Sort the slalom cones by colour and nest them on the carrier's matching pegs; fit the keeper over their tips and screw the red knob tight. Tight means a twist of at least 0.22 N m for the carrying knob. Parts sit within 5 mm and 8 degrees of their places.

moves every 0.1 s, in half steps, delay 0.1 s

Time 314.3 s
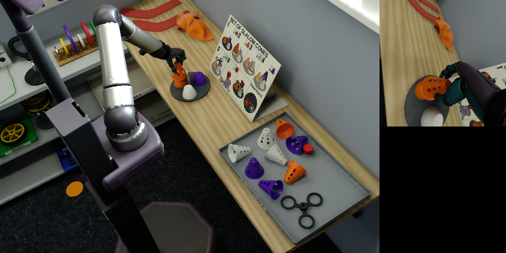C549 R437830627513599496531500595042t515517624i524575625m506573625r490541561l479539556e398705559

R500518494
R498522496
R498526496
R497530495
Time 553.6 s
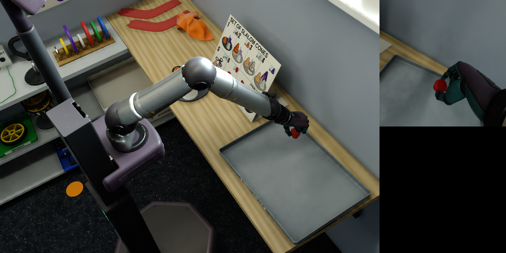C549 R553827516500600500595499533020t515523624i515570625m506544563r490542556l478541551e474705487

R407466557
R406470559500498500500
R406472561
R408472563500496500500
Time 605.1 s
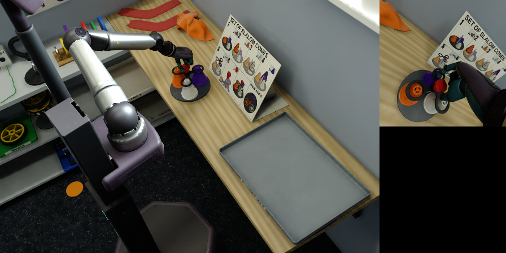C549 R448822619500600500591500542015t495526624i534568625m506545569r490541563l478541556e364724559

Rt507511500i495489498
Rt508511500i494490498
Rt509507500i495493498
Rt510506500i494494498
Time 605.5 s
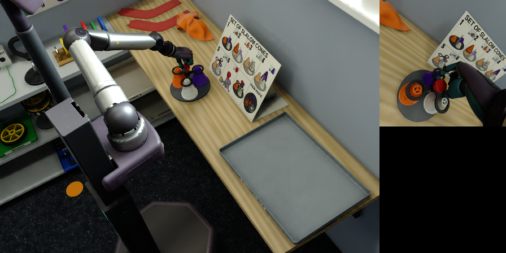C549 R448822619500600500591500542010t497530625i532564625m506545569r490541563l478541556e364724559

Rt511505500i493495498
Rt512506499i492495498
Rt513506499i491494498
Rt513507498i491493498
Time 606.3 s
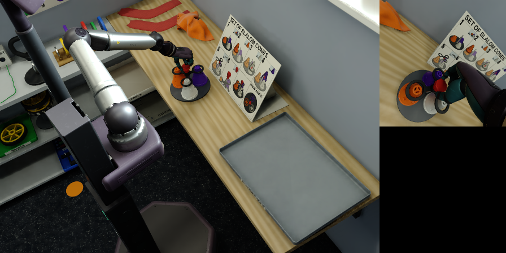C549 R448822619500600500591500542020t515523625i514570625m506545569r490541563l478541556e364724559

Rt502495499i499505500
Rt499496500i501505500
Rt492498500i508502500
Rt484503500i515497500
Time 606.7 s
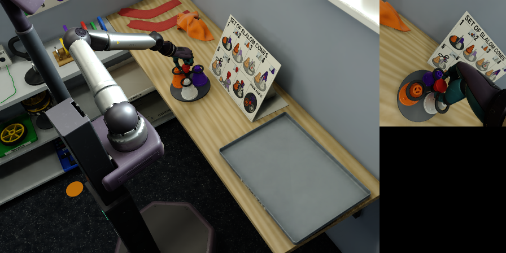C549 R448822619500600500591500542026t514519625i516575626m506545569r490541563l478541556e364724559

Rt481508500i518493500
Rt487509499i513491499
Rt496510499i504491499
Rt504511500i496490499
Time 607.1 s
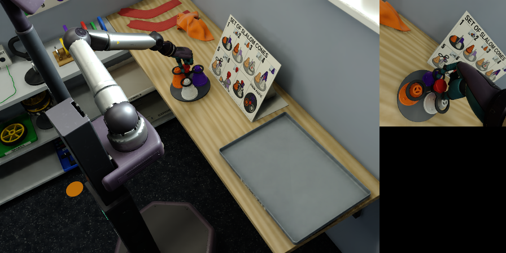C549 R448822619500600500591500542013t496528625i534566625m506545569r490541563l478541556e364724559

Rt508511500i494489498
Rt509507501i495493499
Ri495494498
Rt510505500i493495498
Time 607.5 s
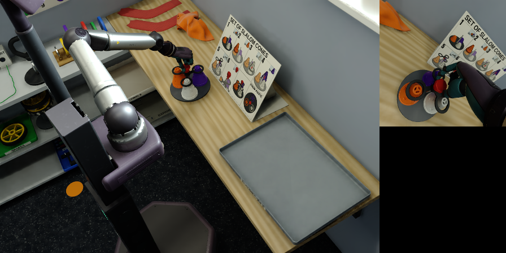C549 R448822619500600500591500542010t498529625i531564625m506545569r490541563l478541556e364724559

Rt511505499i492495498
Rt513506498i492495497
R500500497t513507498i491494498
Rt513508498i492493498
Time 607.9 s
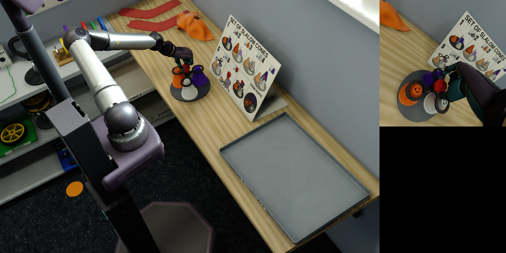C549 R448822619500600500591500542017t506525625i523569625m506545569r490541563l478541556e364724559

Rt512509498i493492498
Rt510510498i496491498
Rt505499500i497501500
Rt503496500i498504500
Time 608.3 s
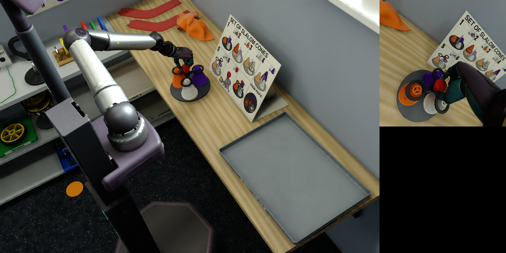C549 R448822619500600500591500542020t515522625i515571625m506545569r490541563l478541556e364724559

Rt501496500i499505500
Rt495497500i504503500
Rt486501500i512499500
Rt481506500i518494500
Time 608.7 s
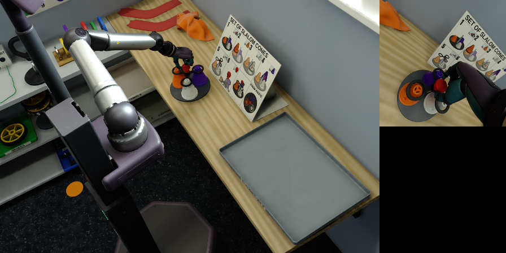C549 R448822619500600500591500542026t511519625i519575626m506545569r490541563l478541556e364724559

Rt483508499i516492500
Rt493510499i508492499
Rt502511500i499490499
Rt508512500i494489498
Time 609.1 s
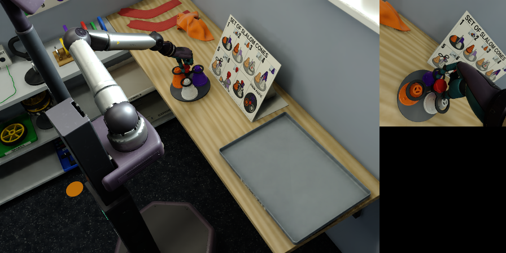C549 R448822619500600500591500542011t496529625i533565625m506545569r490541563l478541556e364724560

Rt509508501
Rt509507500i495493498
Rt510506500i494494498
Rt511505499i493494498
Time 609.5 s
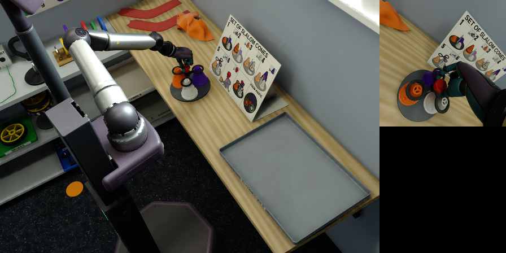C549 R448822619500600500591500542011t499529625i531564625m506545569r490541563l478541556e364724559

Rt512505499i491495498
Rt513506499i491494498
R500498497t513508498i491494497
Rt513509498i493492498
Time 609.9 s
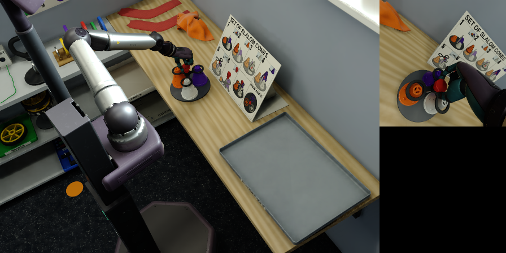C549 R448822619500600500591500542019t507524625i521569626m506545569r490541563l478541556e364724560

Rt511511498i494491498
Rt506500499i496501500
Rt504498500i498503500
Rt502496500i499504500
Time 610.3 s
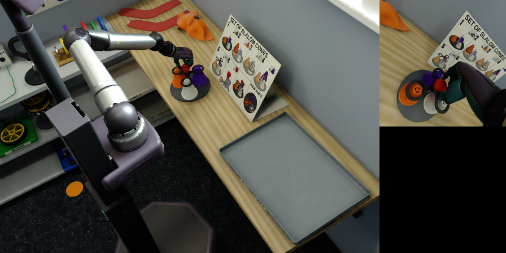C549 R448822619500600500591500542022t516521625i514572626m506545569r490541563l478541556e364724560

Rt498497500i502503500
Rt490499500i509501500
Rt483504500i516496500
Rt481508500i517492500
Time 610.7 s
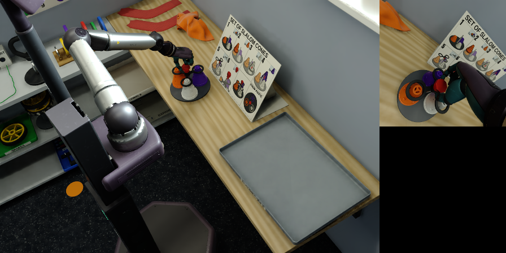C549 R448822619500600500591500542025t507519625i523574626m506545569r490541563l478541556e364724560

Rt488509499i511491499
Rt498510499i502491499
Rt506511500i496490498
Rt508511500i494490498
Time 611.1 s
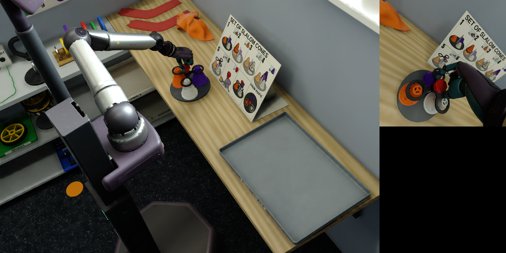C549 R448822619500600500591500542010t497529625i532564625m506545569r490541563l478541556e364724560

Rt509507501i495493499
Rt509506500i494494498
Rt510506500i493494498
Rt512506499i492494498
Rt513506499i491494498
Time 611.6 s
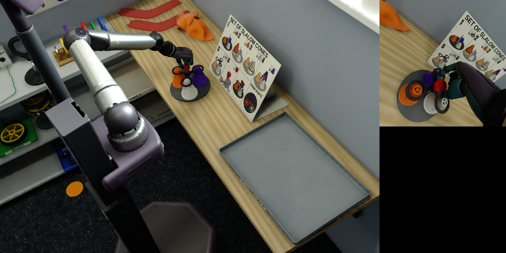C549 R448822619500600500591500542013t500527625i529566626m506545569r490541563l478541556e364724560

Rt514507498i491494497
Rt514509498i492492498
Rt513510498i494491498
hold
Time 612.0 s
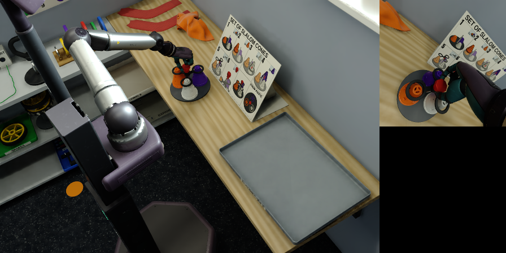C549 R448822619500600500591500542020t511522625i518570626m506545569r490541563l478541556e364724560

Rt504499500i497501500
Rt502496500i498504500
Rt501496500i500504500
Rt494498500i506503500
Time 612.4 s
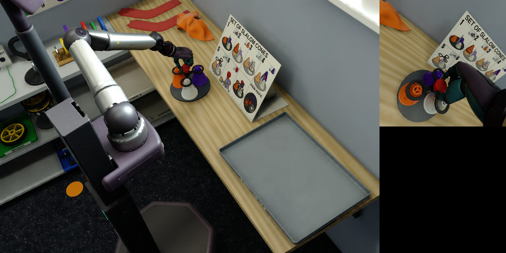C549 R448822619500600500591500542024t516520625i514573626m506545569r490541563l478541556e364724560

Rt486502500i514498500
Rt481507500i518494500
Rt485509499i514491499
Rt494510499i506491499
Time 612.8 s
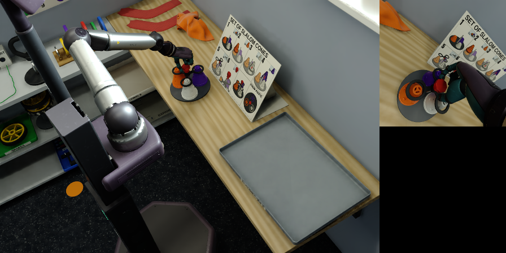C549 R448822619500600500591500542021t499522625i531571626m506545569r490541563l478541556e364724560

Rt503511500i498490499
Rt508511500i494489498
Rt509508500i494492498
Rt509507500i494493498
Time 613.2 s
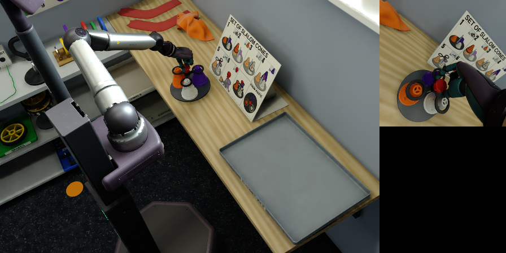C549 R448822619500600500591500542010t497530625i532563625m506545569r490541563l478541556e364724560

Rt510506500i494494498
Rt512505500i493495498
Rt513506499i491495498
Rt514506499i490494498
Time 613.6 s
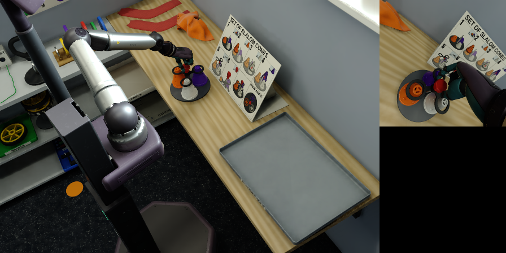C549 R448822619500600500591500542013t500527625i528566626m506545569r490541563l478541556e364724560

Rt515507498i491493497
Rt514509498i492492498
Rt513510498
Rt508499500i496501500
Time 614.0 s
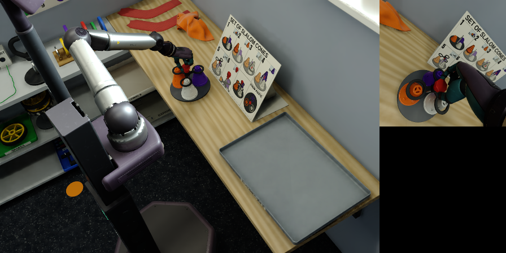C549 R448822619500600500591500542019t509523625i517570626m506545569r490541563l478541556e364724560

Rt507496500i498504500
Rt505496500i499505500
Rt498497500i503503500
Rt489500500i511500500
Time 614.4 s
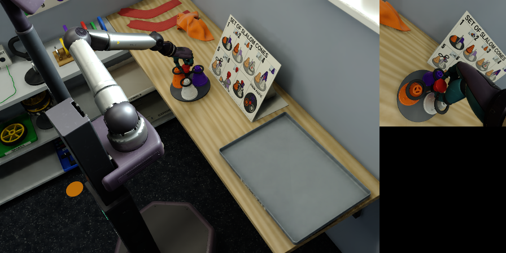C549 R448822619500600500591500542025t517519625i514574626m506545569r490541563l478541556e364724560

Rt482505500i517495500
Rt482508499i517492499
Rt490509499i509492499
Rt499510500i500491499
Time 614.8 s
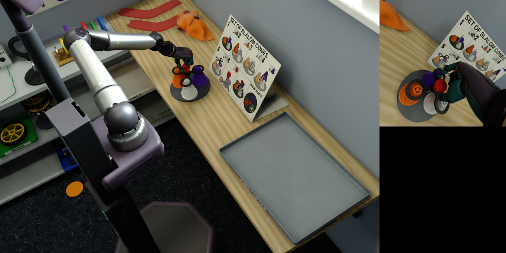C549 R448822619500600500591500542018t497524625i533569625m506545569r490541563l478541556e364724560

Rt506512501i494489499
Rt508511500i494490498
Rt509508500i495493498
Rt510507500i494494498
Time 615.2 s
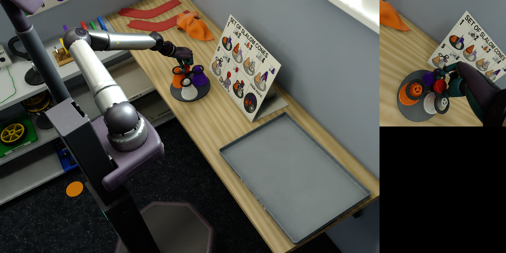C549 R448822619500600500591500542010t497529625i532564625m506545569r490541563l478541556e364724559

Rt512506500i493495498
Rt513505500i492495498
Rt515505499i491495498
Rt517506499i491494498
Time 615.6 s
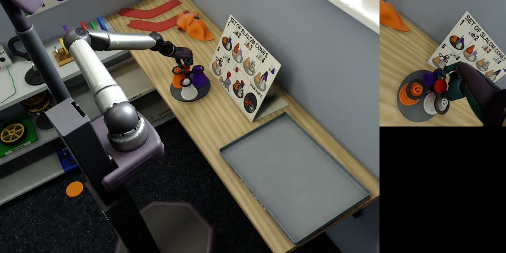C549 R448822619500600500590500543013t499528624i527567625m506545569r490541563l478541556e364724559

Rt517507499i491493498
Rt517508499i492492498
Ri495492498
Rt513497501i495503500
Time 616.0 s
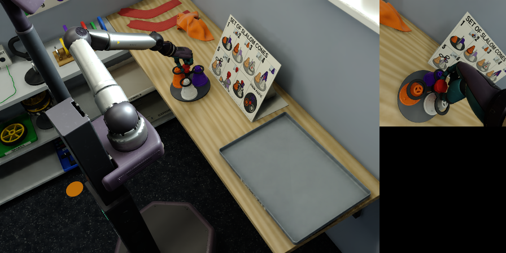C549 R448822620500600500590500543019t504524624i517570626m506545569r490541563l478541556e364723560

Rt510495501i498505500
Rt506495500i500505500
Rt495499500i508502500
Rt485503500i515498500
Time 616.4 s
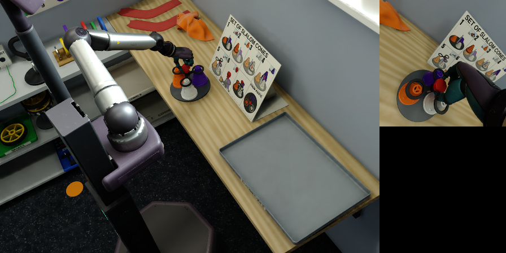C549 R448822619500600500591500542025t515519625i515574626m506545569r490541563l478541556e364724560

Rt481507500i518493500
Rt487509499i513492499
Rt496510499i504491499
Rt504511500i496490498
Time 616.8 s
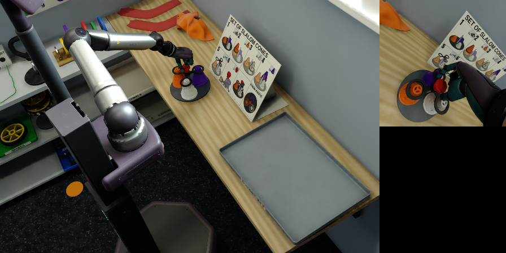C549 R448822619500600500591500542015t496526625i534567625m506545569r490541563l478541556e364724560

Rt508511500i494489498
Rt509507501i495493499
Rt509506500i494494498
Rt510506500i493494498
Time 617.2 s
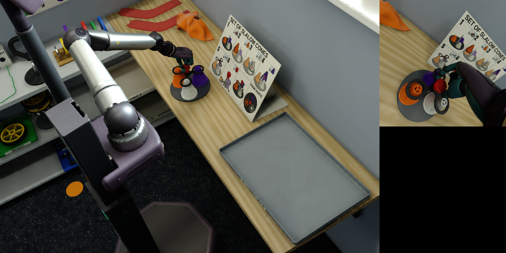C549 R448822619500600500591500542010t498529625i531564625m506545569r490541563l478541556e364724559

Rt512505499i493495498
Rt514505499i492495498
Rt516505499i491495498
Rt516506499i491494498
